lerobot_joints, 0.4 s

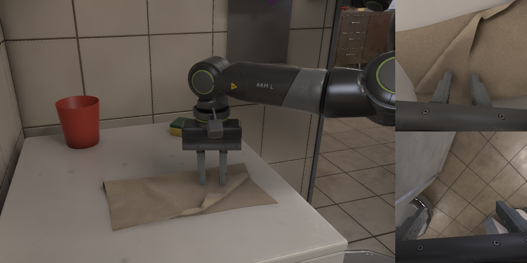R joints 22 57 58 52 -92 -21, 470 -641 124, 0 0 -100, 0 -100 0, 110. L joints 5 40 85 41 -92 112, 415 482 18, -3 -1 -100, 91 41 -3, 28. Torso joints 852. Camera 156 1046 386, 42 -82 -39, -89 -46 0
{"right_j1.pos": 22.0, "right_j2.pos": 56.5, "right_j3.pos": 57.5, "right_j4.pos": 52.0, "right_j5.pos": -92.1, "right_j6.pos": -21.3, "right_grip.pos": 100, "left_j1.pos": 4.9, "left_j2.pos": 40.5, "left_j3.pos": 85.0, "left_j4.pos": 41.0, "left_j5.pos": -92.3, "left_j6.pos": 112.2, "left_grip.pos": 25, "t1.pos": 851.8}

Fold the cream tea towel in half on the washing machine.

{"right_j1.pos": 22.0, "right_j2.pos": 56.5, "right_j3.pos": 57.5, "right_j4.pos": 52.0, "right_j5.pos": -92.1, "right_j6.pos": -21.3, "right_grip.pos": 100, "left_j1.pos": 4.9, "left_j2.pos": 40.2, "left_j3.pos": 84.5, "left_j4.pos": 40.6, "left_j5.pos": -92.0, "left_j6.pos": 111.9, "left_grip.pos": 0, "t1.pos": 851.8}
